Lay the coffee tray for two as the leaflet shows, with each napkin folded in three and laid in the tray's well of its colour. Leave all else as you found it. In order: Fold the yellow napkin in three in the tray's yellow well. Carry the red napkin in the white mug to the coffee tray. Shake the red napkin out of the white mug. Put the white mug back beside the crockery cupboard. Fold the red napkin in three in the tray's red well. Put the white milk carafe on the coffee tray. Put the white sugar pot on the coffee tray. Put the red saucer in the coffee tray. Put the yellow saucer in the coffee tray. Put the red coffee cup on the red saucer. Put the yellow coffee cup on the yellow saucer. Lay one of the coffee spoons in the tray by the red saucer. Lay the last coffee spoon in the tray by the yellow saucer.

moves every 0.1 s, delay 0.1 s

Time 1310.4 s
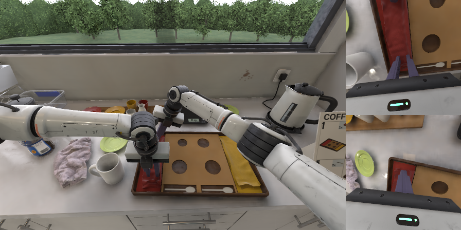C539 R482629357462592501592538500000e553564296 L483629312499600506600501500022e413542288 E497539

R500504500
R500504500
R500503500
hold
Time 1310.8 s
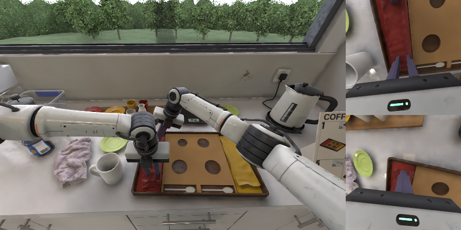C539 R482630357462592501592538500000e553565296 L483629312499600506600501500022e413542288 E497539

hold
R500503500
L500501500
R500504500
L500502500
hold
L500501501
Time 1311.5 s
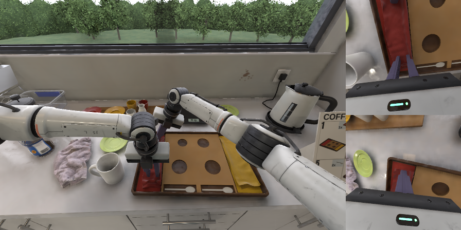C539 R481627363462592502592538499000e552562302 L482626318499600506600501500022e412539294 E497539

L500501500
L500502497
L499502495
L499501495
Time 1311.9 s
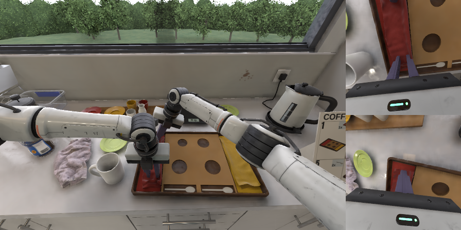C539 R481627363462592502592538499000e552562302 L482627317499600506600501500022e411539294 E497539

L500501495
L500501496
L500501496
L500501495
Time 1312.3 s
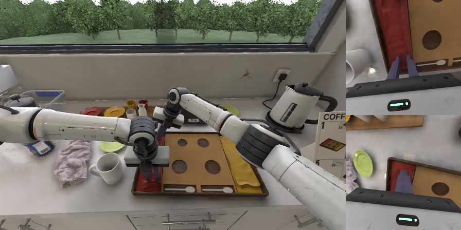C539 R481627363462592502592538499000e552562302 L482627315499600506600501500022e411539294 E497539

L500502494
L500502495
R500505500 L500501495
L500501495
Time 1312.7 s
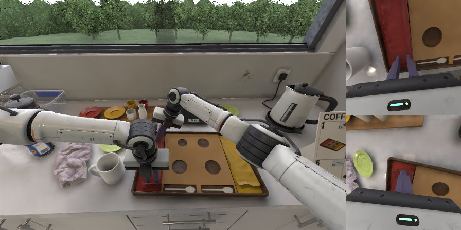C539 R481627363462592502592538499000e551562302 L482627313499600506600501500022e411539294 E497539

L500502495
L500502495
L500501495
L499501495
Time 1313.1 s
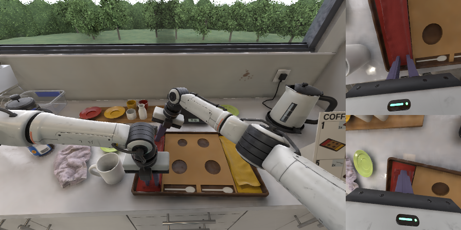C539 R481627363462592502592538499000e551562302 L482628310499600506600501500022e410540294 E497539

L499502495
L500502495
hold
L500501498
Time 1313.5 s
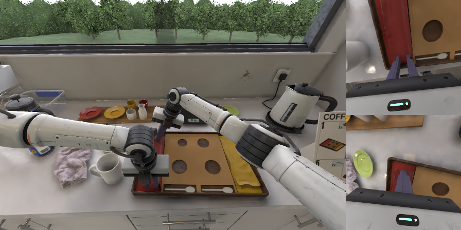C539 R481627363462592502592538499000e551562302 L482628308499600506600501500022e410540294 E497539

hold
hold
hold
R501502500 L500498501
R501500500 L500496501
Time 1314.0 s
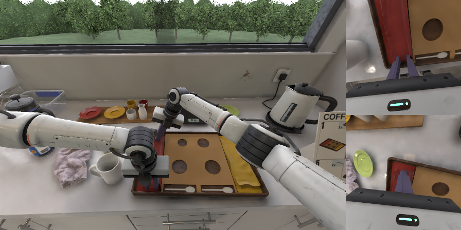C539 R481627363462592502592538499000e552562302 L482628308499600506600501500022e410540294 E497539

R500494500 L500491501
R501488500 L500486500
R503483500 L499482501
R507481499502500499500 L498480502501500500504
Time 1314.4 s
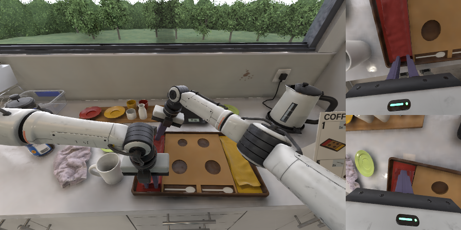C539 R483626357462592501592538500000e554564297 L483627302499600506600501500022e410540287 E497539

R516476498505500497500 L496475504502500500500
R527472496508501496514 L495470506502500500500
R532470495509501496508 L494467507502500500500
R532471494509500495510e539490498 L493467507503500500504
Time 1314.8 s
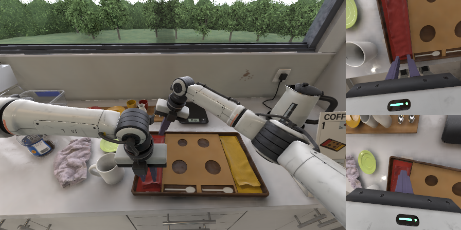C539 R491615356466593511594534502000e570562297 L481615304500600509600500500026e407533285 E497539

R530472494509500495500 L493469507
R528475494508500495500 L493471506502500500500
R520481495506500497500 L495479505502500500500
R512487497503500498500 L497487503
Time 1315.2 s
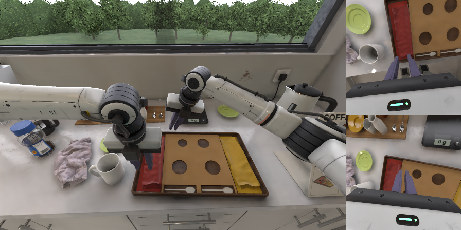C539 R503601359473593524596527505010e582556301 L477599313500599513600500500030e403525289 E497539

R505494499501500499500 L499494501
hold
hold
R505500496 L498500505501500500500
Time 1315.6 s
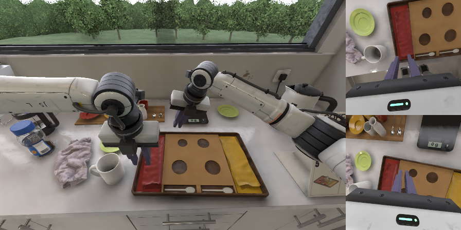C539 R506601353474593526596526506010e584558295 L477599307500599513600500500030e404527282 E497539

R512499490499501499500 L496500512503500500508
R522498482499503497500 L494499521504499500500
R530497476498503496500 L492499529506499500512
R535497472498503496500 L490498534507499500500e498497498
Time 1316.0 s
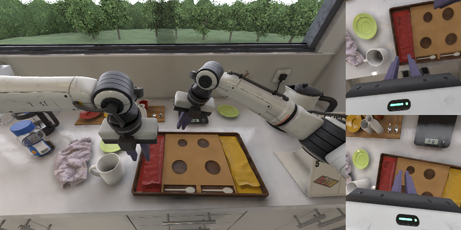C539 R513601347477594526597523503010e592559293 L475599314500598518600500501030e402528282 E497539

R537497470498504496500 L490498536508498500516
R537497469497504495500 L490497537508498501500
R537497469497503495500 L489497537508498501524
R537498469497504495500e529493482 L489498537508499500500
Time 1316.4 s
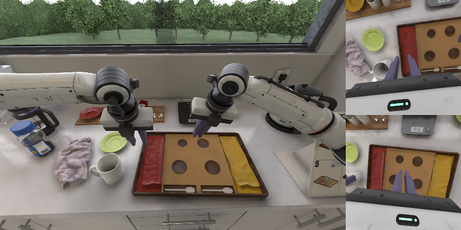C539 R528596340484596524599517497010e604555291 L470595336499596529600501503040e401524288 E497539

R538499468497504495500 L489500537508499500507
R538499468497504496500 L489502539508499500500
R537499468497505496500 L491504540509499500500
R537500468496505496500 L492507541509499500500
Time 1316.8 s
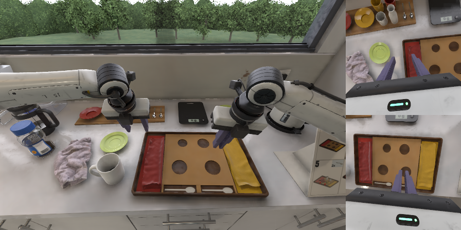C539 R545595326492597522599511490010e617552281 L465595353498592539600500504058e401527288 E497539

R536502467496505497500 L492509541509500501500
R536502466497506497500 L491510542510500501500
R536502466497506496500 L490509542510500500504
R534501468497506497500 L490509539509500500500
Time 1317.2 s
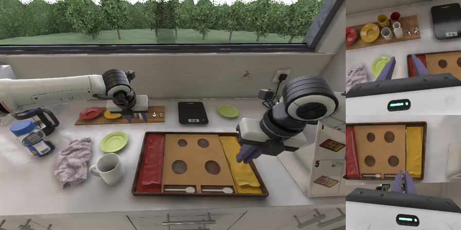C539 R562599306498598519598505482010e630552261 L462602365497586551600500506058e405534284 E497539

R531501471497505497500 L492509536508500500500
R523501478497503498500 L495506527506500500500
R513501486498502499500 L497504516504500500500
R506501494 L499501508
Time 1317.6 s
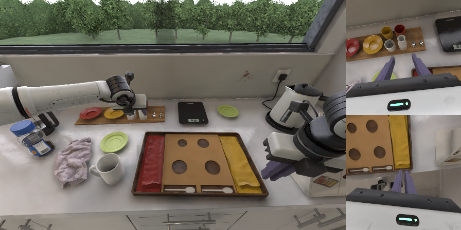C539 R572596300502599516597502476010e635544253 L458602385497581559600500505062e407535292 E497539

hold
R500500500
hold
R500500500
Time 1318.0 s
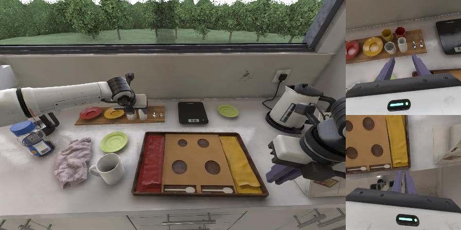C539 R574599294503599515597501475010e636547247 L458606380497580560600500506062e408538286 E497539

L498500499 B500500499
R501500499 B500500497
R502500498500501499500 L498500500 B500500495
R502500498 L497500499 B500500494
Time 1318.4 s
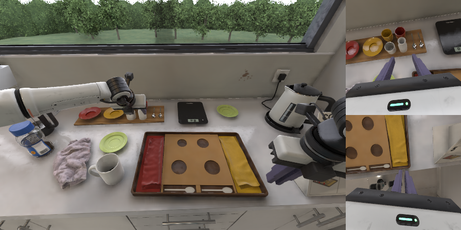C539 R575599293504599515597501474010e636547246 L458606380497580560600500505062e408538286 E497539

R502500499500501500500 L494500498500499500500 B500500492
R502500498 L492500498500498500500 B500500490
R503500498 L491500498 B500500488
R503500498500501500500 L489500497500498500500 B500500487
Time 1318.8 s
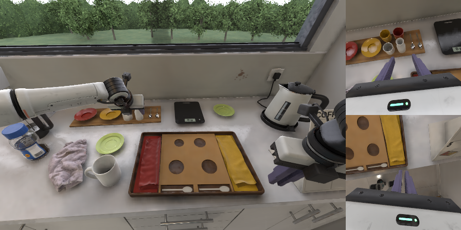C539 R574597296504599515596500472010e634543247 L454603384496580560600500506062e403536290 E497539

R502500498 L486500496500498500500 B500500485
R501500498 L484500495500497500500 B500500483
R502500498500501500500 L483500495500497500500 B500500482
R502500498 L482500494500497500500 B500500481
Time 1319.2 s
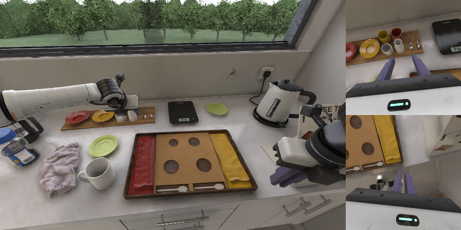C539 R575596292504599515595500469010e634542242 L449602382495580560600500508062e400535289 E497539

R502500498 L480500493500497500500 B500500480
L478500492500496500500 B500500479
R501500499 L477500491500496500500e487495490 B500500479
R501500499500501500500e501498498 L476500491500496500500 B500500478
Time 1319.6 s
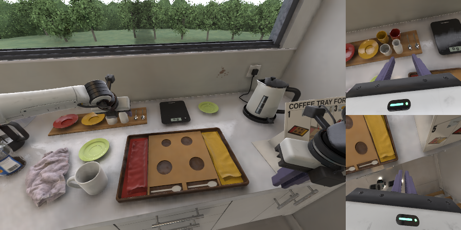C539 R576596291504599515595501469010e634542241 L440602379492579560599500513062e394534285 E497539

R502500499 L476500491500496500500 B500500477
L476501489500495500500 B500500476
R501501499 L475502488499495501500 B500500476
L474500489500496500500 B500500476
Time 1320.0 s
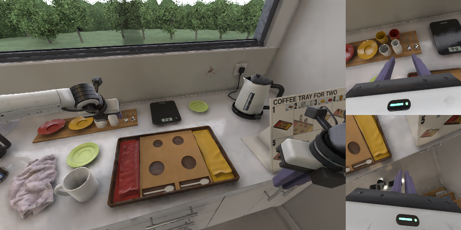C538 R578596291504599515595501469010e637540241 L429602373487579559598500521062e389532277 E497539

L474500487500495500500 B500500476
L474500486500495500500 B500500476
L474499487500495500500 B500500477
L474500486500495500500 B500500478
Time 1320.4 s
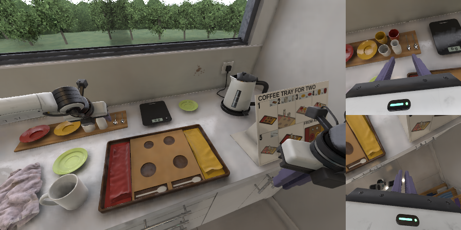C539 R576601294504599515595501469010e635545243 L415607369483579558596500529062e380537273 E497539

R499500501 L475500486500495500500 B500500478
L477500486499496500500 B500500478
L478500486499496500500 B500500479
R499500501 L478500486500496500500 B500500481
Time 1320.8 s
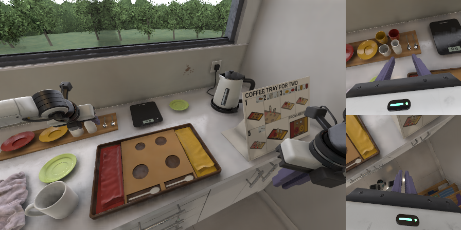C538 R575599291504599515595501470010e634543241 L404605359479580557594500535062e374535262 E497539

R498500501500499500500 L478500486500496500500 B500500482
R498500501 L480500486500496500500 B500500483
R499500502 L483500487500496500500 B500500484
R499500502 L484501488500496500500 B500500486
